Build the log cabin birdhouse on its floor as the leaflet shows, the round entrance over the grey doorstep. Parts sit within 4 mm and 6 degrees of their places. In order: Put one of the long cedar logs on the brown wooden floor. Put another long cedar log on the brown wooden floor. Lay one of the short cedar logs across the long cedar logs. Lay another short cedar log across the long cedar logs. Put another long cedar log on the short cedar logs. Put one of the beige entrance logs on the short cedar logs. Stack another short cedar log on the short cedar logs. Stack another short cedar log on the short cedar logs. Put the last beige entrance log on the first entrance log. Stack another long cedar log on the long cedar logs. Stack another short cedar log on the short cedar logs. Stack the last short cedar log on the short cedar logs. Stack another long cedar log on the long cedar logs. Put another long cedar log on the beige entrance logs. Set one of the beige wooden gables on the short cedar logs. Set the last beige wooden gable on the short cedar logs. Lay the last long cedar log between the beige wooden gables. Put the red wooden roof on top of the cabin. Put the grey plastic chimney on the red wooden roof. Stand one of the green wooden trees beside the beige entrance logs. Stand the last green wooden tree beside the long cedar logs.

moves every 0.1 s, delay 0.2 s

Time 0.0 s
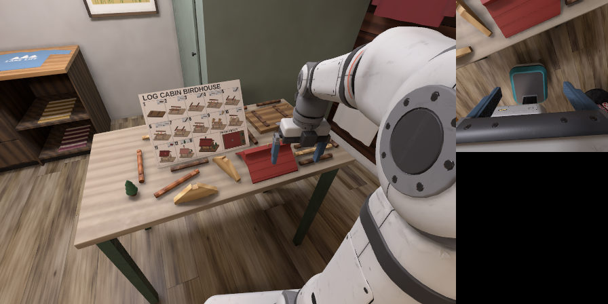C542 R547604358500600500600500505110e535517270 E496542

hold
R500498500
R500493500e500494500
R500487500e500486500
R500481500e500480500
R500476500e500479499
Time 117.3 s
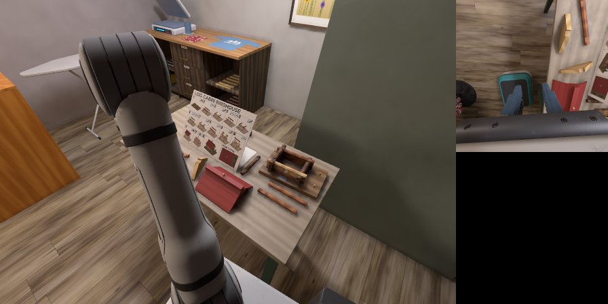C542 R424622397500600500552500585036e466528322 E441542

B501499431
B502498436
B502497451
hold
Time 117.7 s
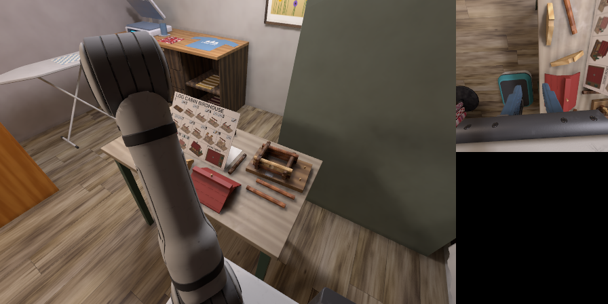C542 R424622398500600501552500585036e465528321 E441542

hold
R500499499
R499500499
hold
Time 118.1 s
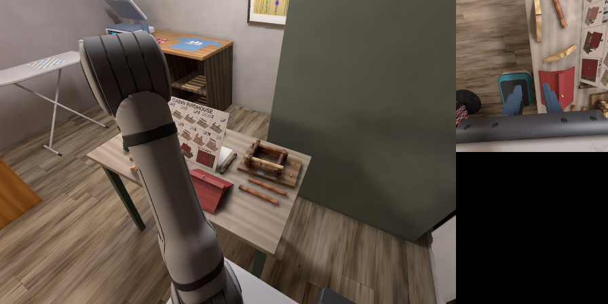C542 R424622398500600500552500585036e466528322 E441542

hold
hold
hold
B500500500
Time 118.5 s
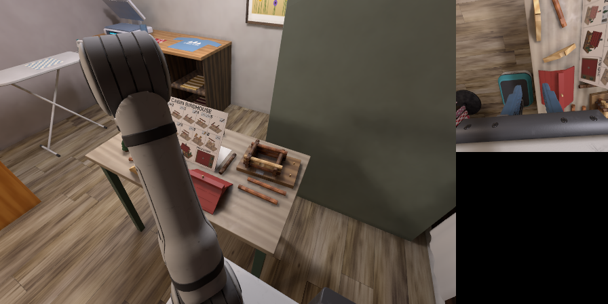C542 R424622397500600500552500585036e466528322 E441542

B496500495
B487500482
B478501467
R504498499 B477501458
B484500462
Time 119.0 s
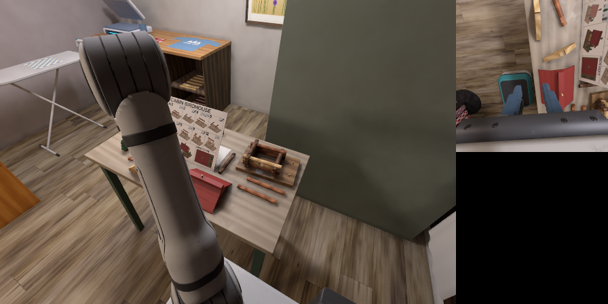C542 R424622397500600500552500585036e467528321 E441542

hold
R497502502
R497500498
hold
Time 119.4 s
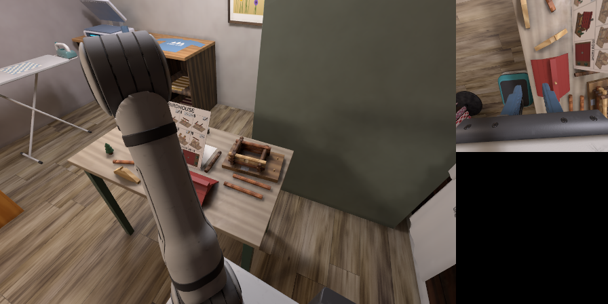C542 R424622397499600500552500585036e466528321 E441542

hold
hold
R500500500
hold
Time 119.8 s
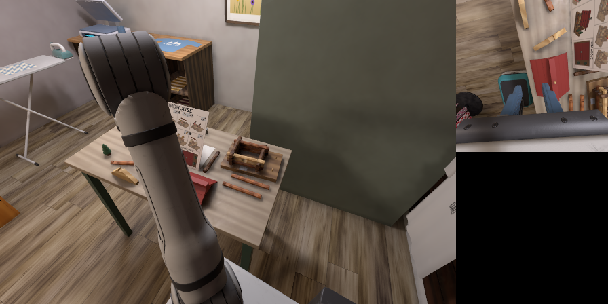C542 R424622397500600500552500585036e466528321 E441542

hold
hold
B501500501
B507500510
B517500523
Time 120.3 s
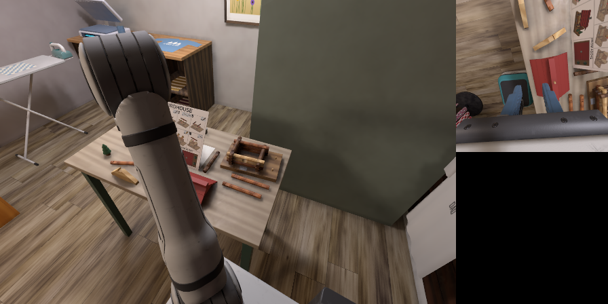C542 R424622397500600500552500585036e466528321 E441542

B523501536
R496501500 B521501540
B512501532
hold
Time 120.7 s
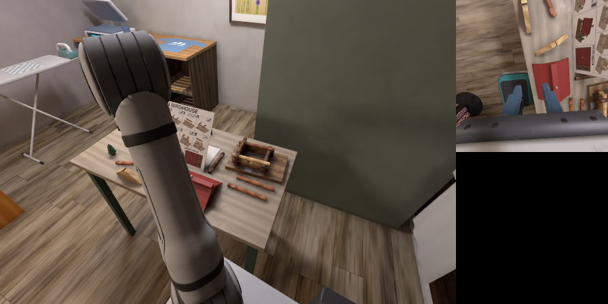C542 R424622397500600500552500585036e466528321 E441542

R504499499
R502500500
hold
hold
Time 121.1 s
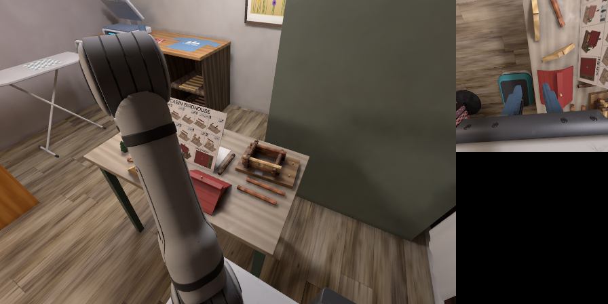C542 R424622397500600501552500585036e466528321 E441542

hold
hold
hold
B498500500
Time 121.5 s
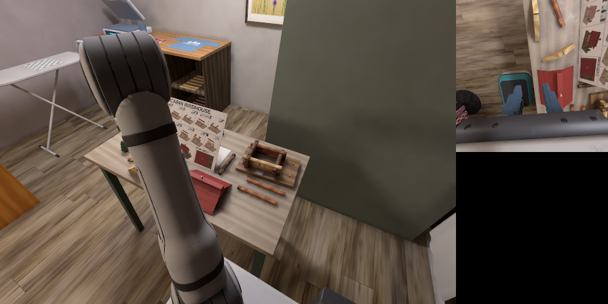C542 R424622397500600500552500585036e466528322 E441542

B490500502
B479500504
B475500506
B481500508
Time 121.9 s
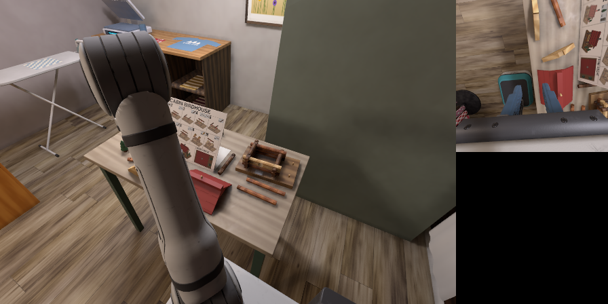C542 R425622397500600500552500585036e467528321 E441542

hold
hold
hold
hold
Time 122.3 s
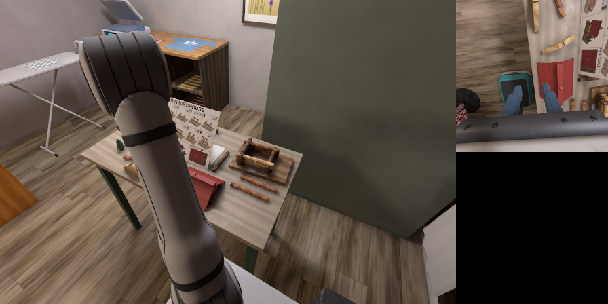C542 R424621397499600501552500585036e465528322 E441542

hold
hold
hold
hold
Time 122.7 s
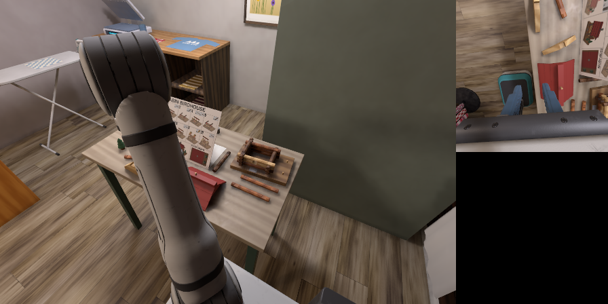C542 R424622397500600501552500585036e466528322 E441542

hold
B502500500
B509500498
B519500496
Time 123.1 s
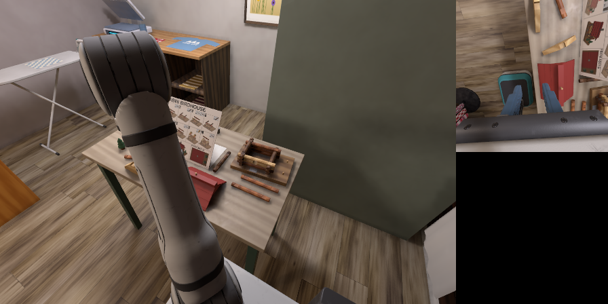C542 R424622397500600500552500585036e466528322 E441542

B523500494
B519500492
B510500492
hold
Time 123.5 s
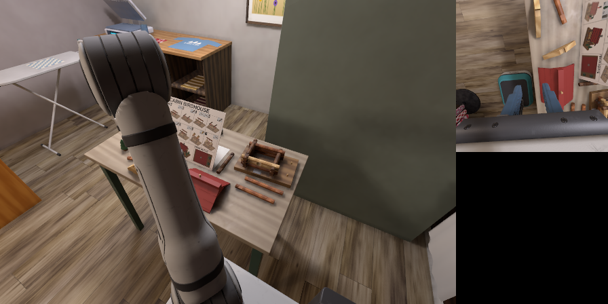C542 R424622397500600500552500585036e466528321 E441542

hold
hold
hold
B496500501
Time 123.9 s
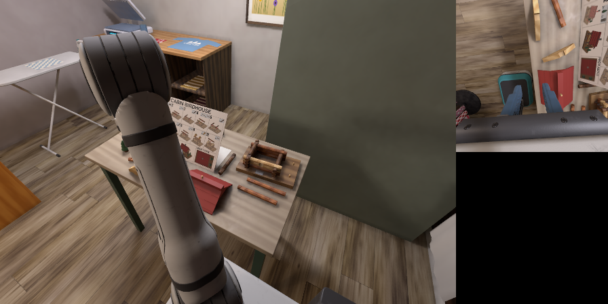C542 R424622397500600501552500585036e466528322 E441542

B487500503
B478500505
B476500507
B483500508
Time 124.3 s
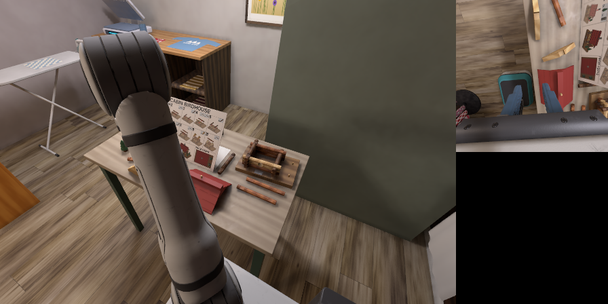C542 R425622397500600500552500585036e467528321 E441542

hold
hold
hold
hold
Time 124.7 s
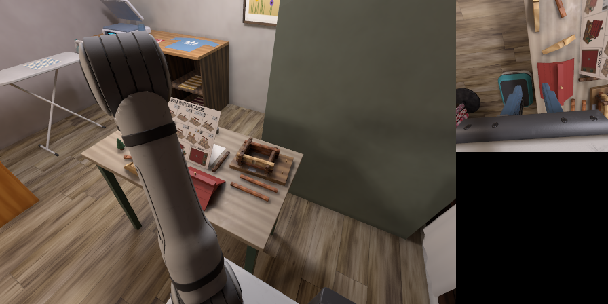C542 R424621397499600501552500585036e465528322 E441542

hold
hold
hold
hold
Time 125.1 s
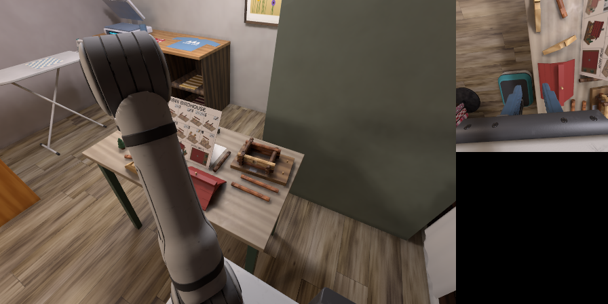C542 R424622397500600501552500585036e466528322 E441542

hold
B503500499
B511500498
B520500496
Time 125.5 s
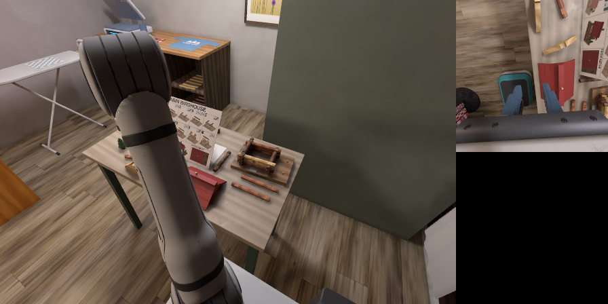C542 R424622397500600500552500585036e466528322 E441542

B523500494
B518500493
hold
hold
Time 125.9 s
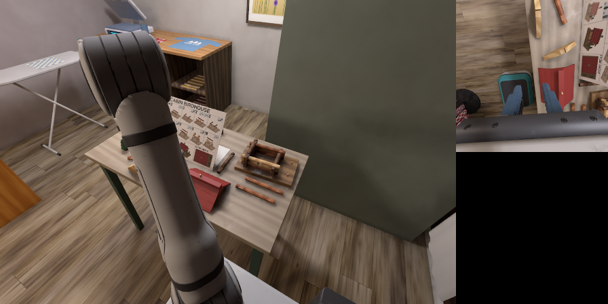C542 R424622397500600500552500585036e467528321 E441542

hold
hold
B500500500
B495500493
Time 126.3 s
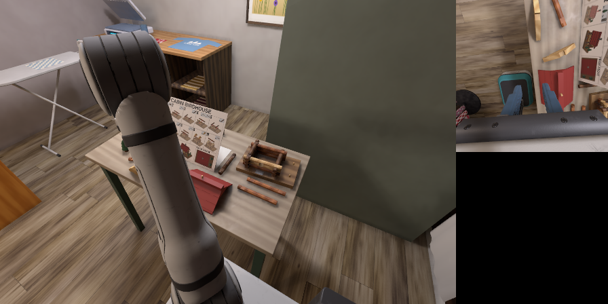C542 R424622397500600501552500585036e466528322 E441542

B485500480
B477500466
R504498499 B476499463
B485498470
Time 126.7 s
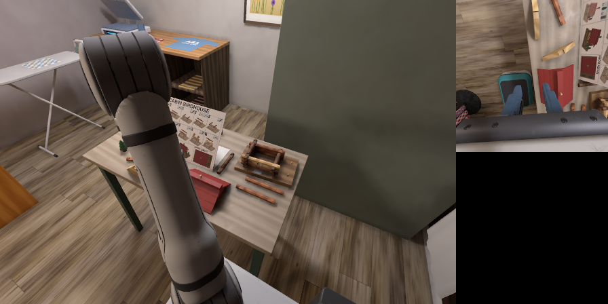C542 R425622397500600500552500585036e467528321 E441542

hold
hold
R498500499
hold
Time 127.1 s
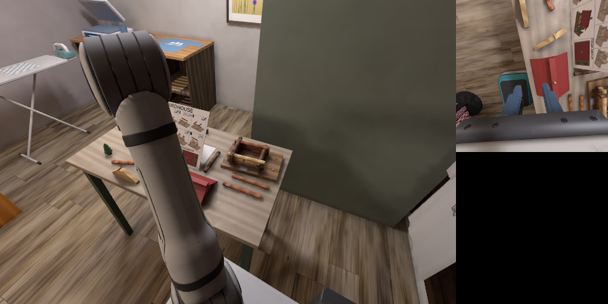C542 R424622397499600500552500585036e466528321 E441542

hold
hold
hold
hold
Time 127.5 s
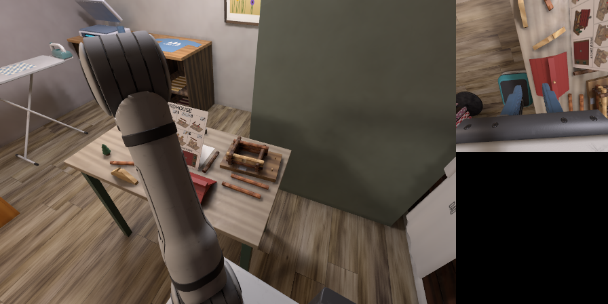C542 R424622397500600500552500585036e466528321 E441542

B500500500
B505500503
B514500509
B522500516
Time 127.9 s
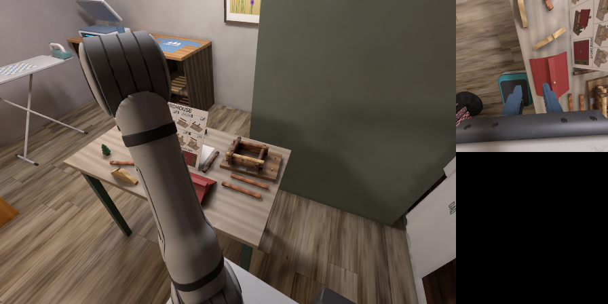C542 R424622397500600500552500585036e466528321 E441542

B523501521
R499500500 B515501523
hold
hold
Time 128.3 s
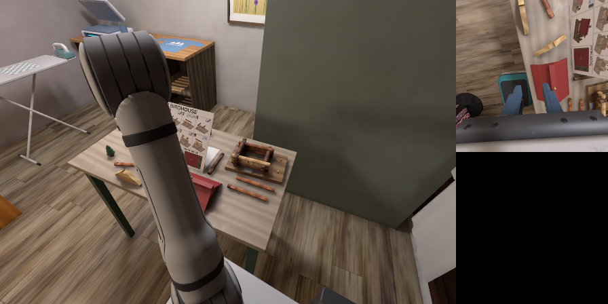C542 R425622397500600500552500585036e467528321 E441542

R503499499
hold
hold
hold
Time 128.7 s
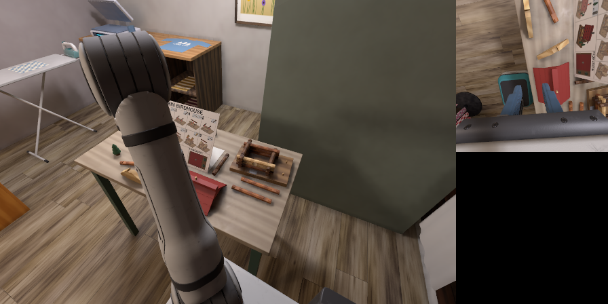C542 R424622397500600501552500585036e466528322 E441542

hold
B496500503
B487500512
B478500522
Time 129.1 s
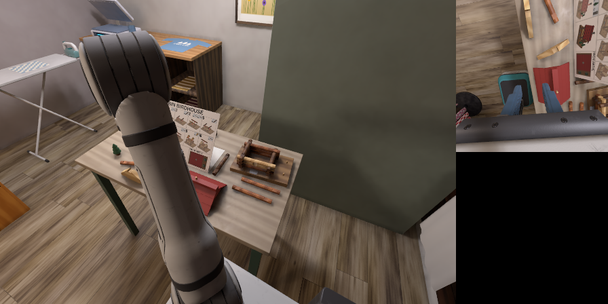C542 R424622397500600500552500585036e466528322 E441542

R503498498 B477499530
B484500531
R497501500
hold
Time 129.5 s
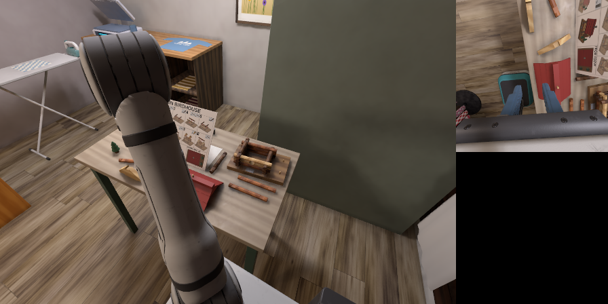C542 R424621397499600500552500585036e465528322 E441542

R501501502
hold
hold
hold
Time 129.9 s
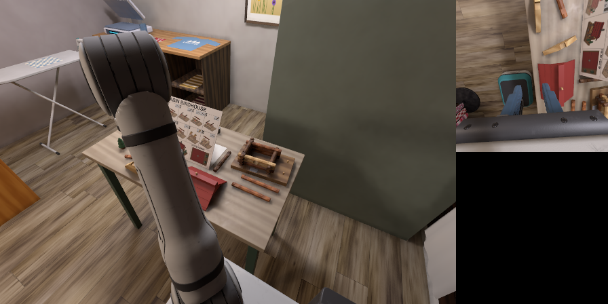C542 R424622397500600500552500585036e466528321 E441542

hold
hold
B500500500
B504500499
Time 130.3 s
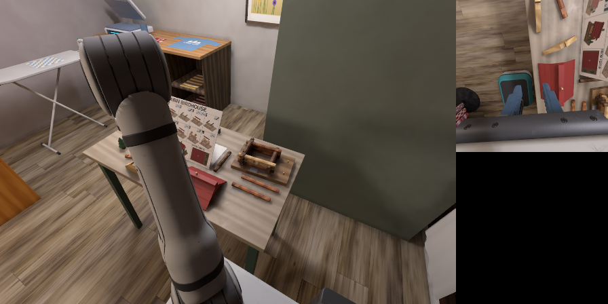C542 R424622397500600500552500585036e466528321 E441542

B512500498
B520500495
B522500494
B517500493
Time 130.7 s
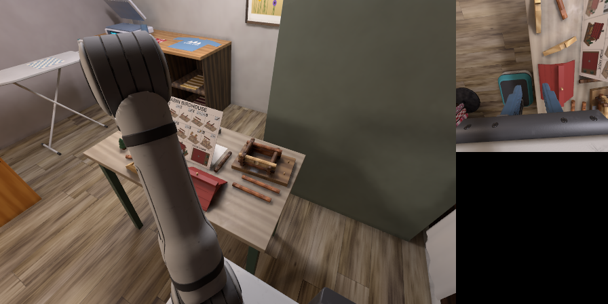C542 R424621397499600501552500585036e465528322 E441542

hold
hold
hold
hold
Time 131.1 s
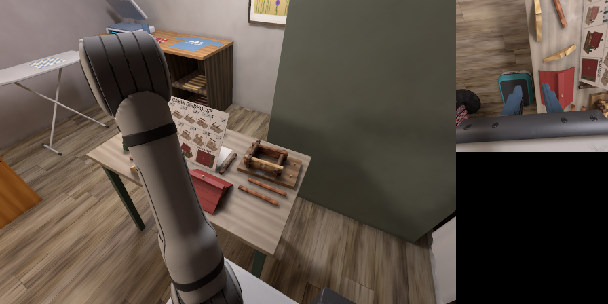C542 R425622397500600500552500585036e467528321 E441542

hold
hold
hold
B500500503
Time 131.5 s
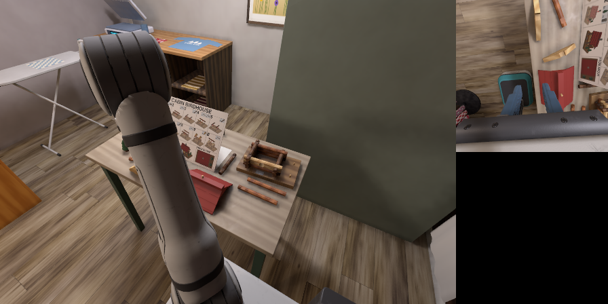C542 R425622397500600500552500585036e466528321 E441542

B500500516
B500500535
R499500499 B500500556
B500501568
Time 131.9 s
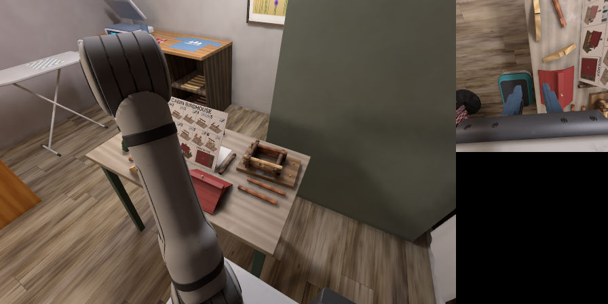C542 R425622397500600500552500585036e466528321 E441542

B500501567
B500502555
B501503537
hold
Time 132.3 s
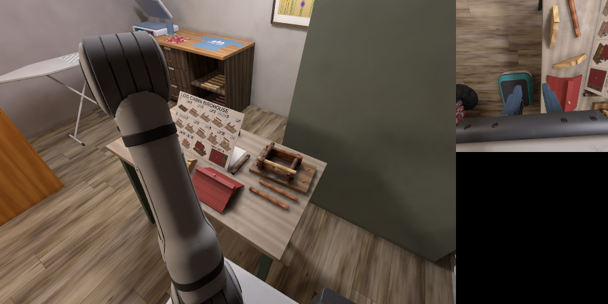C542 R424622397500600500552500585036e466528322 E441542

hold
R502500501
hold
hold
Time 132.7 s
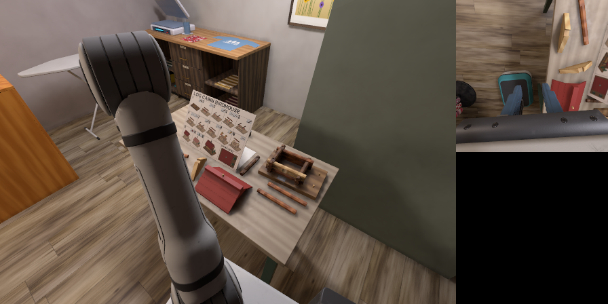C542 R424622397500600500552500585036e466528321 E441542

hold
hold
B500500497
B500500486
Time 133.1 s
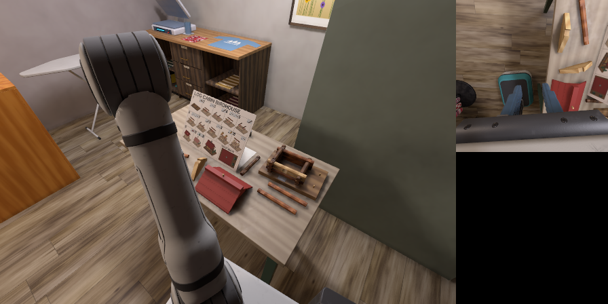C542 R424622397500600500552500585036e466528322 E441542

B501500467
R501500501 B501500446
B501500433
R502500501 B501499431
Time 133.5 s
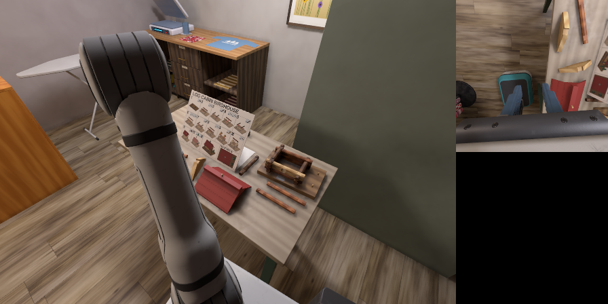C542 R424622397500600501552500585036e466528322 E441542

B501498443
B501497460
hold
R499500499
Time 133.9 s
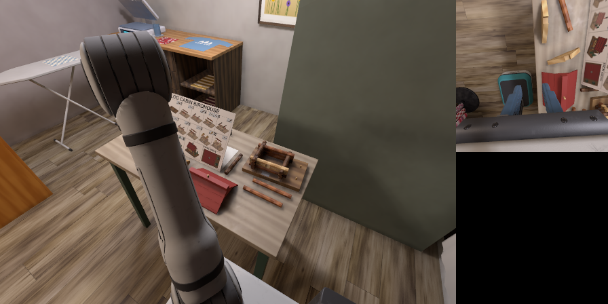C542 R425622398500600500552500585036e466528322 E441542

R498500499
hold
hold
R501499499
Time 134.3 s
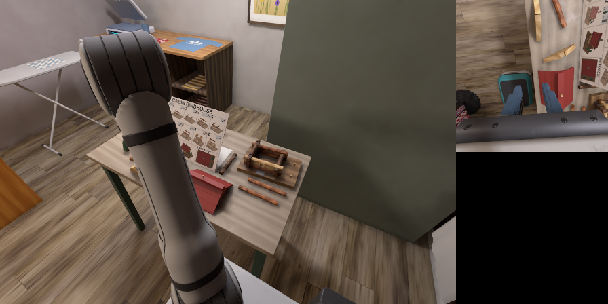C542 R425622397500600500552500585036e466528321 E441542

hold
hold
hold
B499500500
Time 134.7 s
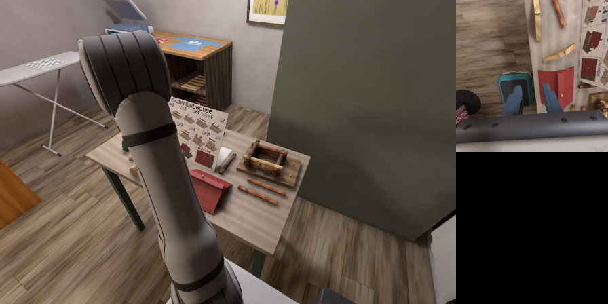C542 R424622397500600500552500585036e466528321 E441542

B492500502
B481500504
B476500505
B480501503
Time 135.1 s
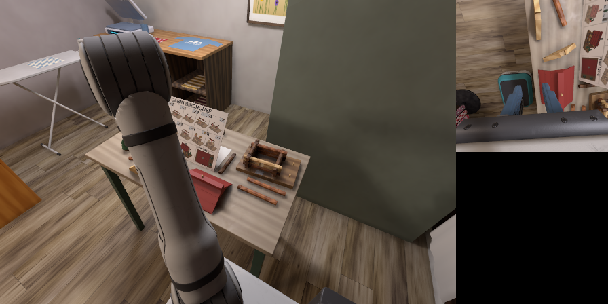C542 R425622397500600500552500585036e467528321 E441542

hold
hold
hold
hold
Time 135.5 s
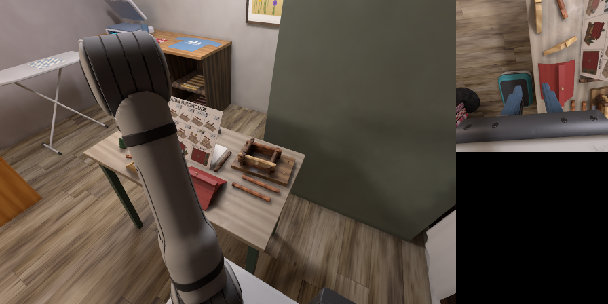C542 R424622397499600501552500585036e466528321 E441542

hold
hold
B500500500
B504500498
